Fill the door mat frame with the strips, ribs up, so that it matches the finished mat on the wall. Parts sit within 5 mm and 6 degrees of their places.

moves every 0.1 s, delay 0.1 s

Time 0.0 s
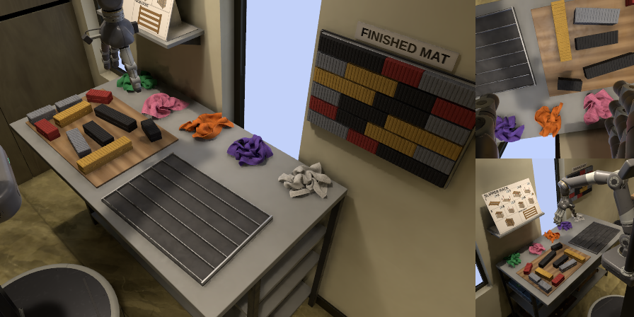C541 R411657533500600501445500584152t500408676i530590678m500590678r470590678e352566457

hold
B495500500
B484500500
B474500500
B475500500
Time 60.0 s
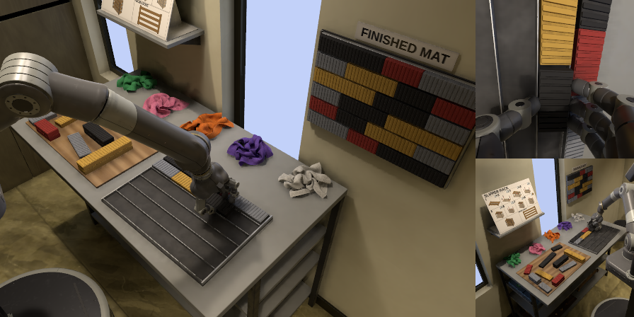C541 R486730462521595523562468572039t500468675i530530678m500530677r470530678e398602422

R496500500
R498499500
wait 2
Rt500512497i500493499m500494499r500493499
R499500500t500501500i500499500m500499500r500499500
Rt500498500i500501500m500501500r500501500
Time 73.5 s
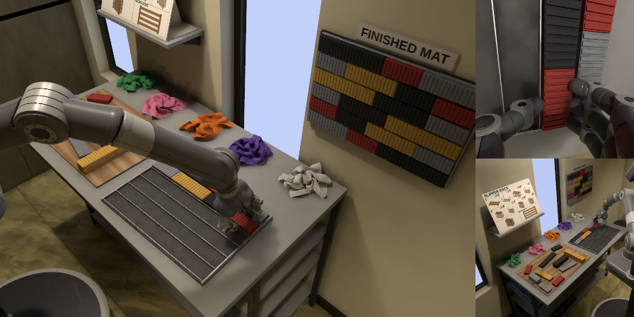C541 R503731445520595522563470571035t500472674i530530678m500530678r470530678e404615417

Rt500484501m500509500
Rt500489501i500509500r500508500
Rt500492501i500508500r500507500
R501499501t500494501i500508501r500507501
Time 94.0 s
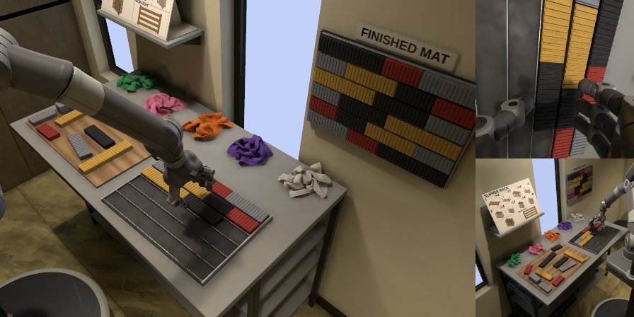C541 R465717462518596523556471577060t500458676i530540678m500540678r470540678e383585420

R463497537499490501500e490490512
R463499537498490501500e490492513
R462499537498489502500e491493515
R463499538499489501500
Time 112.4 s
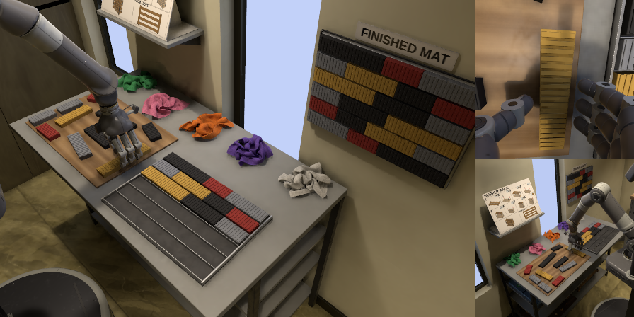C541 R401729516506600493571491430060t500457676i530540678m500541678r470541678e347582483

R500504500i500488500m500488500r500488500
R500502500t500504499i500498500m500498500r500498500
Rt500510497i500495499m500496499r500495499
Rt500517494i500492497m500492497r500491497
Rt500523492i500488496m500488496r500487496
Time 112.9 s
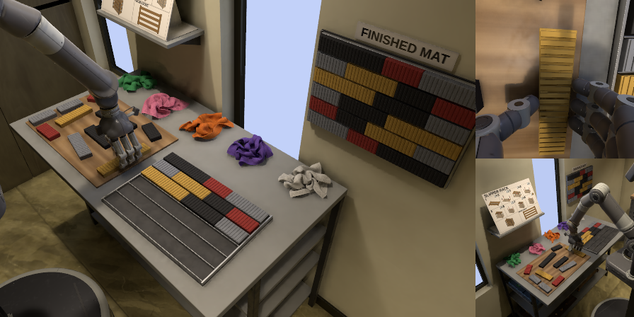C541 R401730516506600493571491430043t500466676i530532678m500532678r470532678e348583484

R500499500i500488497m500488497
R500494500t500523492i500487497m500488497r500487497
R500487500
R501479498e496488486
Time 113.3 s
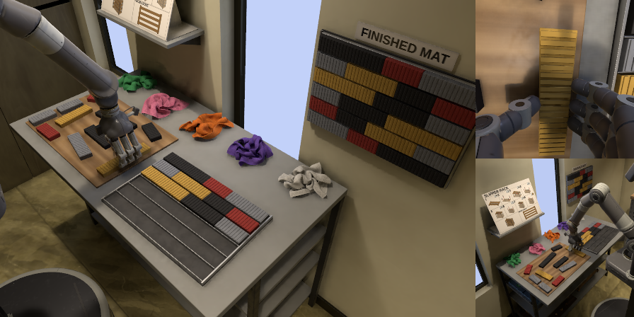C541 R401730517506600493571491430039t500468675i530531678m500531677r470531678e348583484

R504473496500499500500
R513472487500496500500
R521476478499492499500
R527485473499487499500
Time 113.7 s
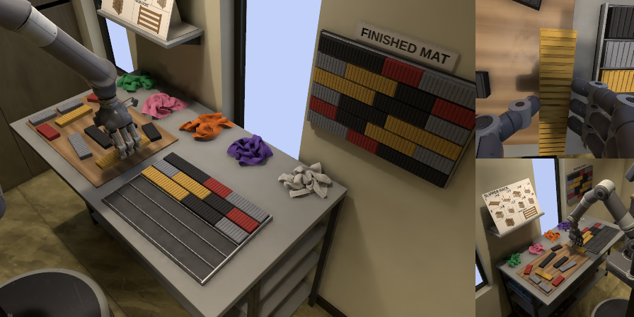C541 R403719514507600493573491432039t500468675i530530678m500531677r470530678e346577476

R529492470499484499500
R529498469499483498500
R529500469499483498500
R530500469498483498500
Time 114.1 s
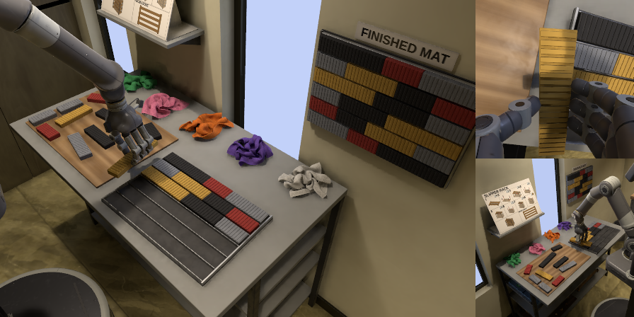C541 R416715501510599494586488451039t500468675i530530678m500531677r470531678e350574468

R530500469499483497500
R529500469500483497500
R530499468499483498500
R530499469499483498500
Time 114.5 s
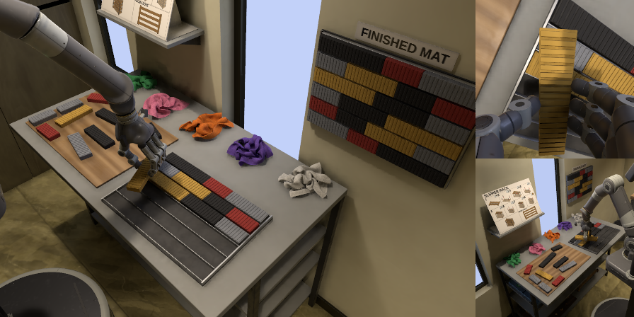C541 R429715487515599496596484476039t500468675i530530678m500531677r470530678e357574461

R530500469500483497500
R529500469500483497500
R529499469500483498500
R529499470501483498500
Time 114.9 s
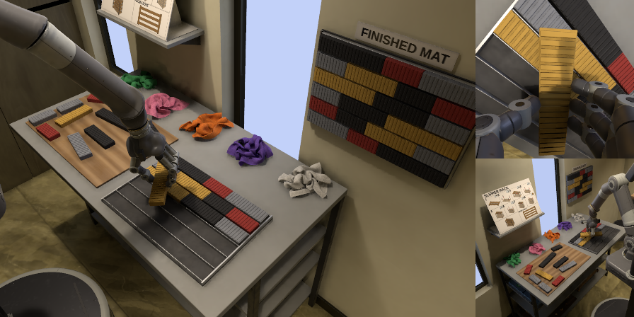C541 R442715473519598500598481502039t500468675i530530678m500531677r470530678e365575451

R529499470501483498500
R529499469501483498500
R529499468501483497500
R530501468501482497500
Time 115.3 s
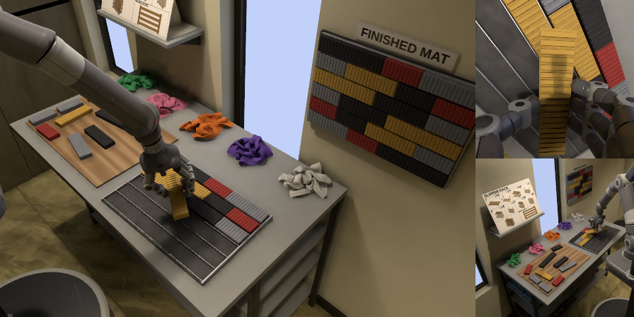C541 R455715460521598506593478528039t500468675i530530678m500531677r470530678e373577438

R531502470501482498500
R530505470501483498500
R529507471502483498500
R523510474502483498500
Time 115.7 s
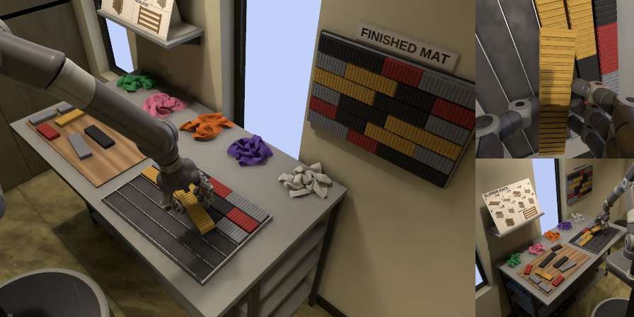C541 R469716446521597513581475552039t500468675i530530678m500531677r470530678e381583423

R518513479502484498500
R512511487501488498500
R508507492501492498500
R503503497501496499500
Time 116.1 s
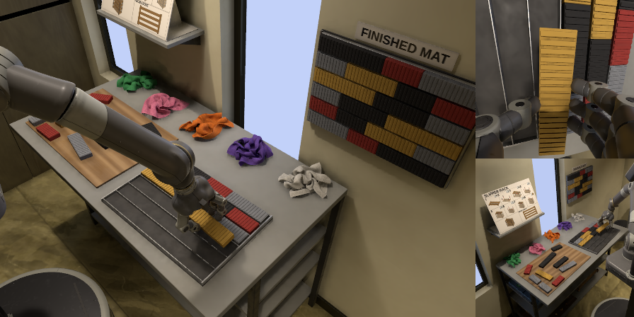C541 R477721437520596520567472569039t500468675i530530678m500530677r470530678e388592410

R500501499
hold
hold
R499509500
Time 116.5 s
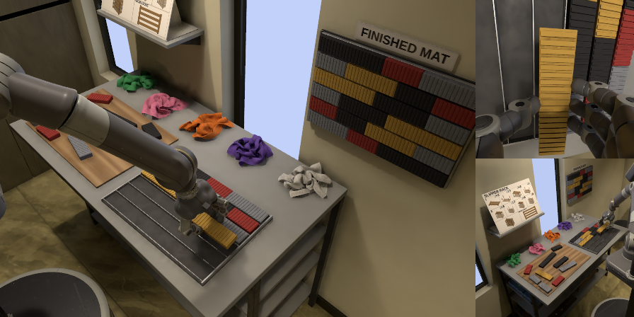C541 R478722436519596522564471571039t500468675i530530678m500530677r470530678e389593408

R499518499
R500518499500499499500
R500512499
R500506497500500500500
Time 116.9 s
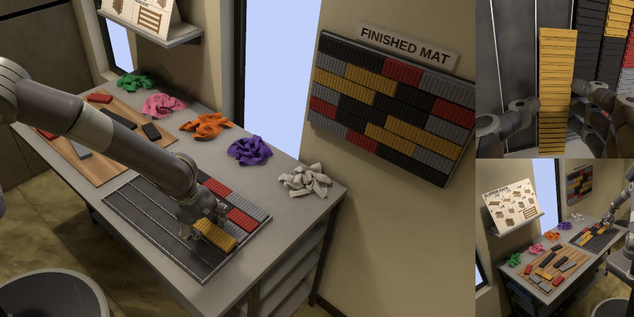C541 R478728436520596522563471572039t500468675i530530678m500530677r470530678e391596407

R501502496
R501500497
hold
hold
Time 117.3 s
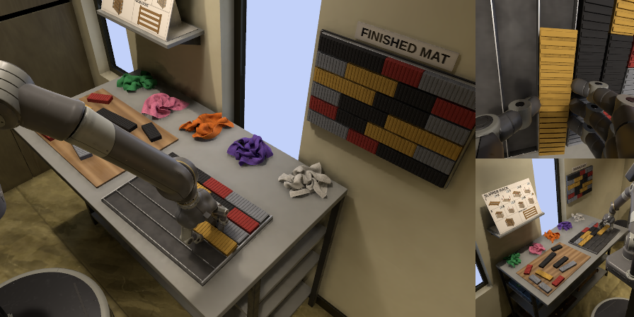C541 R478730435520596522563471572039t500468675i530530678m500531677r470530678e392598406

R500501499t500512497i500493499m500494499r500493499
Rt500500501i500499500m500499500r500499500
Rt500498500i500501500m500501500r500501500
Rt500497500i500503500m500503500r500503500
Rt500497500i500504500m500504500r500504500
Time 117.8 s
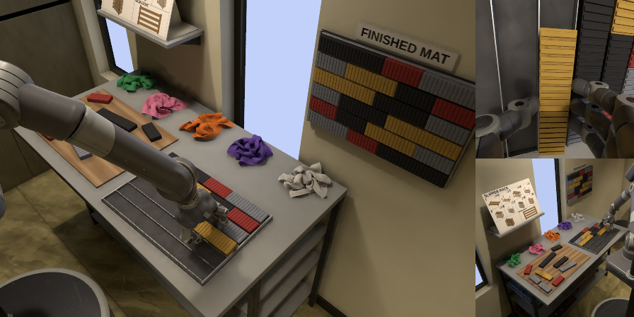C541 R478730435520596522563471572042t500466676i530532678m500532678r470532678e392598406

Rt500492500i500508500m500508500r500508500
Rm500506500
hold
Rt500496500m500502500
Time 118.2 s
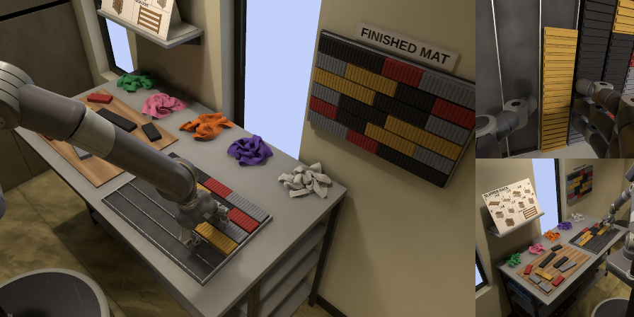C541 R478730434520596522563471572054t500461676i530539678m500538678r470539678e392598406

Rt500496500
R500497500
R500491499t500496500
R498482502t500499500
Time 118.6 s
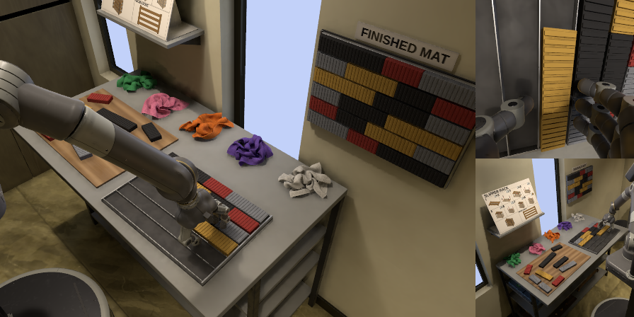C541 R478729435520596522563471572059t500457676i530540678m500540678r470540678e392598406

R494472506
R486469515499500501500
R475475526t500501500
R467485534498501502500
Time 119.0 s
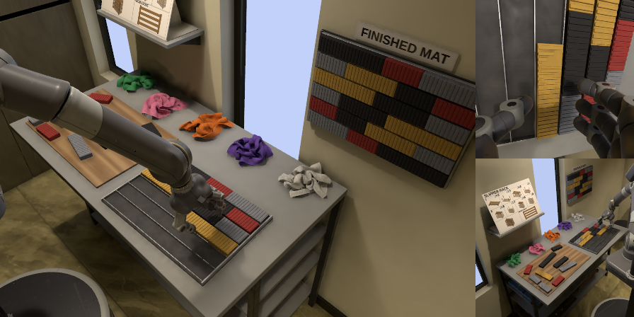C541 R473717439519596521563471572060t500456675i530540678m500540678r470540678e386590409

R464493537
R463498539498500502500
R463499541
R462499542499500502500
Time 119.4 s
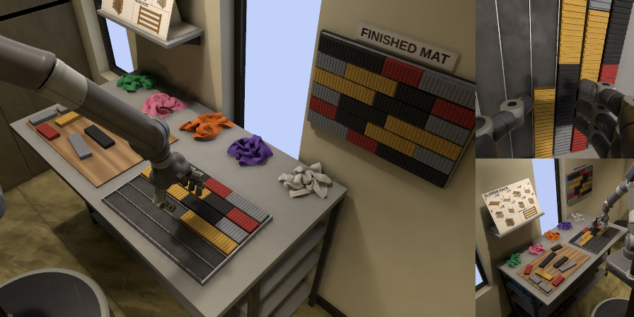C541 R457715456518597518565475572060t500457676i530540678m500540678r470540678e378581420

R462499540499501502500
R462501539498501502500
R462502540
R462502540499500502500
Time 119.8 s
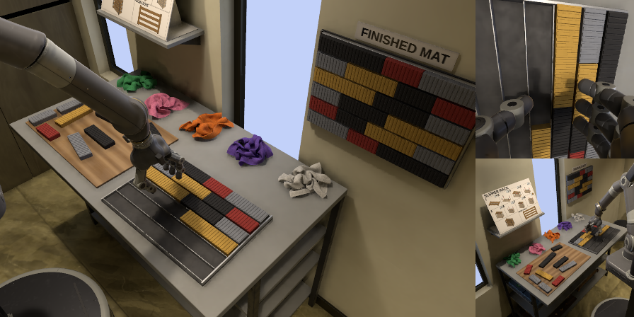C541 R440715474516597516566478572060t500457676i530540678m500540678r470540678e370575431

R462500539499500502500
R462499539498500502500
R462499539
R461499540499500501500
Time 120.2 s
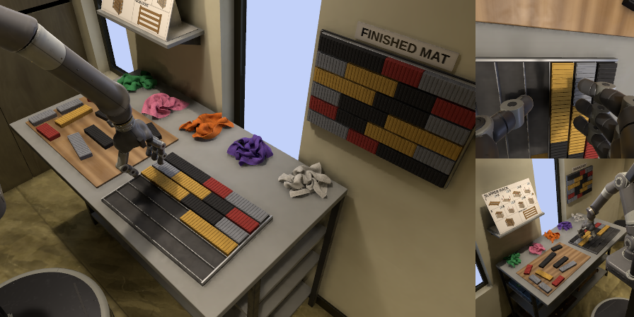C541 R423715492514598514567481572060t500457676i530540678m500540678r470540678e363572442

R461500540499500502500
R462500540498500502500
R465499540
R464499539499500501500
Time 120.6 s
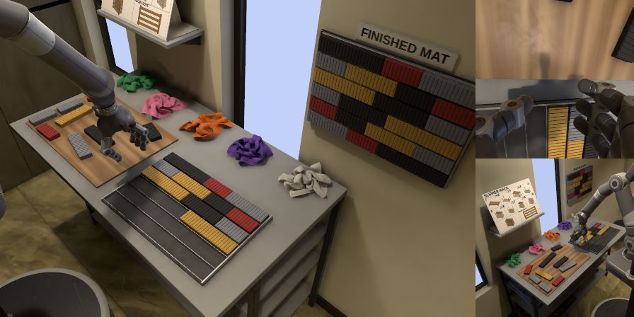C541 R406715510512599511567484572060t500457676i530540678m500540678r470540678e356571453

R462499538499501502500e490502518
R462499538499501502500
R464499538499500501500
R463502538499500502500
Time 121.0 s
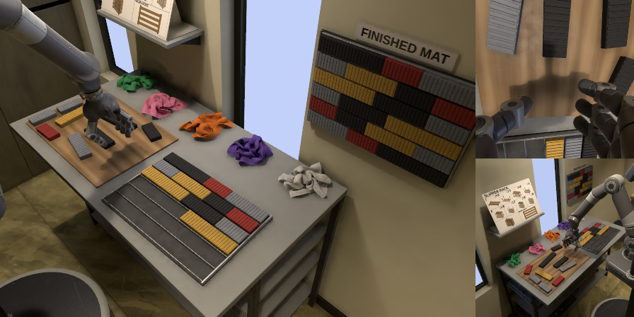C541 R390714527510599509569486571060t500457676i530540678m500540678r470540678e351572462

R464505539499500502500
R467509536499500501500
R470513530499500501500
R477513522499500501500
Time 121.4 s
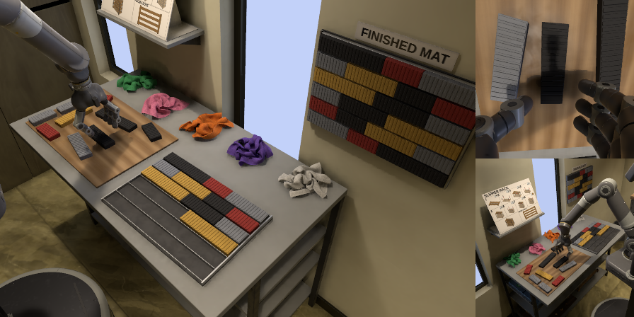C541 R374717544508599507569489572060t500457676i530540678m500540678r470540678e347575473

R486510514
R492506508500500501500
hold
hold
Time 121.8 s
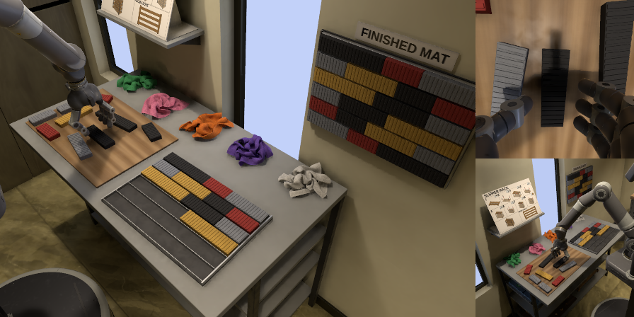C541 R369721549507600506569491571060t500457676i530540678m500540678r470540678e345579480

hold
hold
R501508500
R501517500
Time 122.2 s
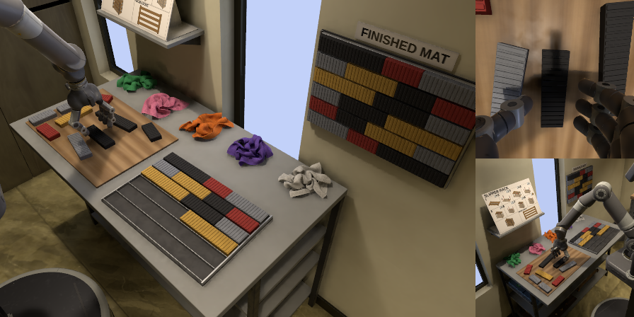C541 R369722550507600506569491571060t500457676i530540678m500540678r470540678e346579480

R500520500
R500516500501500500500t500504500i500496500m500496500r500496500
R500510499t500512500i500488500m500488500r500488500
R501505499i500488500r500488500
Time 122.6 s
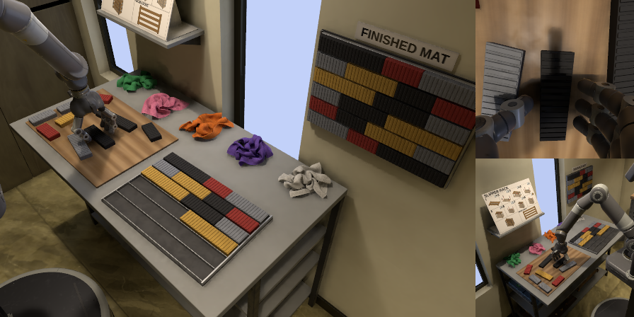C541 R369729550507600506569491571057t500458676i530539678m500538678r470539678e347583484

Rt500501500i500499500m500500501r500499500
Rt500505499i500498499m500499500r500498499
Rt500513496i500494498m500495498r500495498
R500501500t500525492i500486496m500486496r500486496
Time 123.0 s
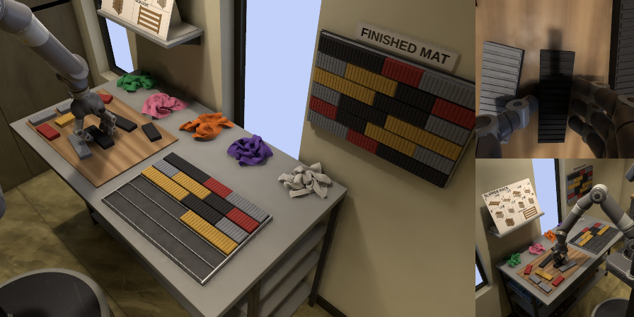C541 R369730549507600507570491571044t500466675i530532678m500532678r470532678e348584485

R500499500
R500493500i500487497r500487497
R500486500m500488497
R502476498i500487497
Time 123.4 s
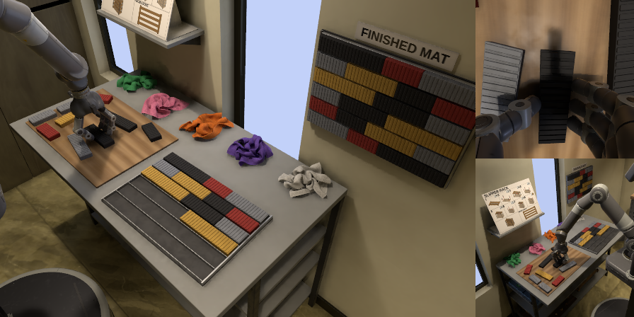C541 R369728550507600507569491571039t500468675i530531678m500531677r470530677e347583484

R506470493
R516472482
R526478470500500499500
R533487464501499499500
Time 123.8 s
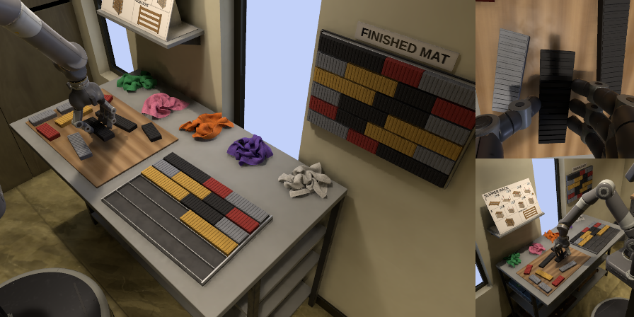C541 R374717544507599507569490571039t500468675i530531678m500530677r470530678e346577476

R534494463502499499500
R535499462502500498500
R534501461501500498500
R534501461501500498500
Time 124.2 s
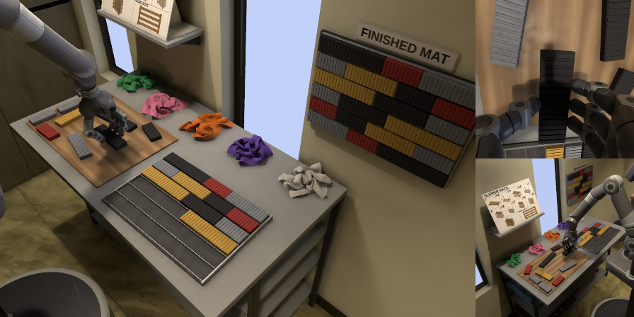C541 R389714527510599510568486572039t500468675i530531678m500530677r470530678e349572464

R534501462501499498500
R534500463502499498500
R534500463502500498500
R534499462501500498500
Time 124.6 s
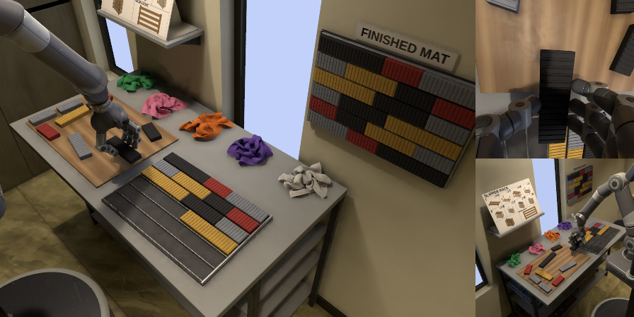C541 R404715510512598513567482572039t500468675i530531678m500530677r470530678e354570455

R534498461501500498500
R535499461502500498500
R536499461502499498500
R536500461502499498500
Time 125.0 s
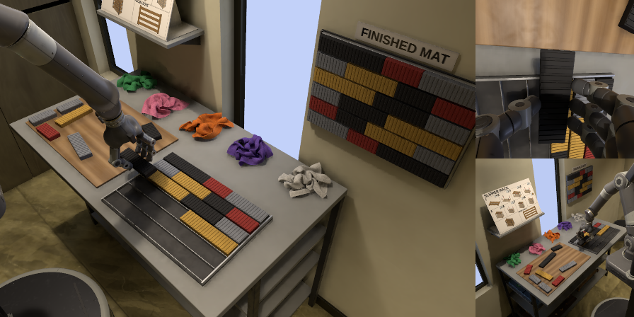C541 R420714493515598516566478572039t500468675i530531678m500530677r470530678e359570444

R534501461502500498500
R533504461502500498500
R533508462502499498500
R528512469502499498500
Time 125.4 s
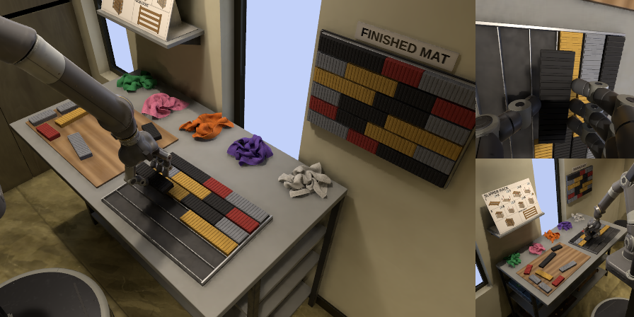C541 R435716475517597519565474572039t500468675i530531678m500530677r470530678e366572433

R522514476502500498500
R514513485
R509509491501500499500
R504504496
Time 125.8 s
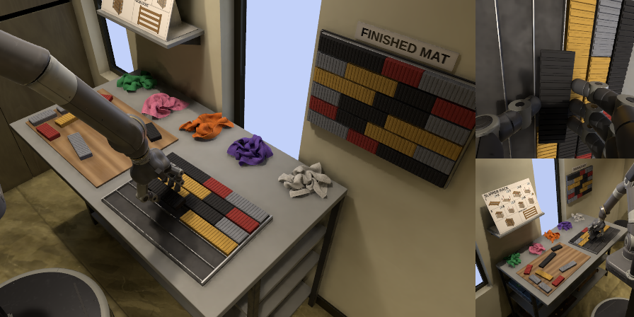C541 R444721466519596521564471572039t500468675i530530678m500530677r470530678e374578424

R500501499500500499500
hold
hold
R500510499
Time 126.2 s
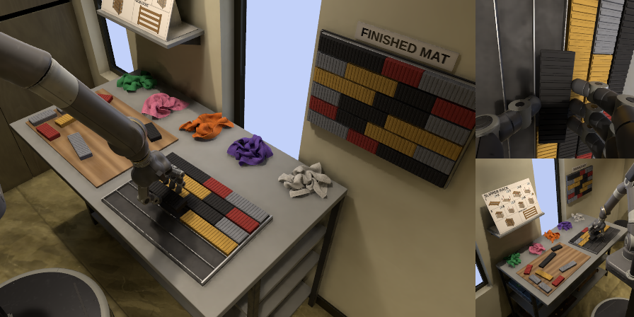C541 R444722465520596522563470572039t500468675i530530678m500530677r470530678e375578423

R501519498
R502519499
R501512499
R501505497
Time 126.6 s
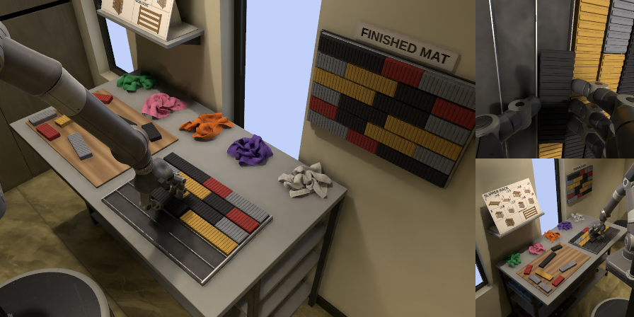C541 R445729465520596522563471572039t500468675i530530678m500530677r470530678e380582423

R501501495
R501500497500499500500
hold
hold
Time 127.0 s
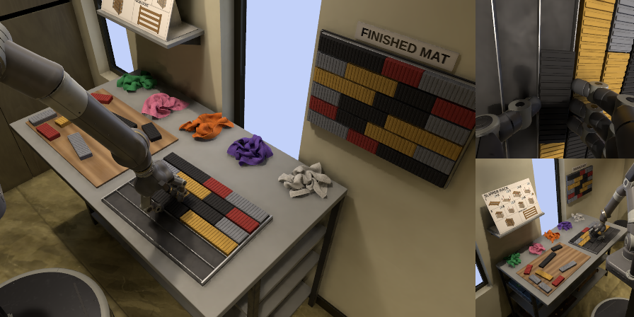C541 R445730464520596522562470572039t500468675i530531678m500530678r470530678e381583422

hold
R500499498
hold
hold
R499500498
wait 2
R500500498t500511497i500493498m500494499r500493498
Rt500499500i500499500m500499500r500499500
Rt500498500i500501500m500501500r500501500
Rt500497500i500502500m500502500r500502500
